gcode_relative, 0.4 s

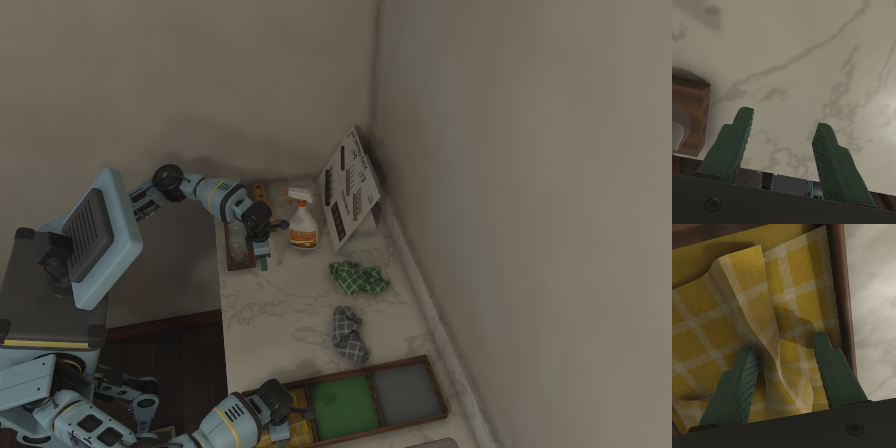R 571 -363 32, 0 0 -100, 0 -100 0, 44. L 601 164 137, 0 0 -100, 0 -100 0, 48. Base. Camera 584 -930 1396, 16 68 -71, 97 -22 1

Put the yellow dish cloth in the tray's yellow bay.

T1 G91 G1 X-0.1 Y-0.2 Z19.3
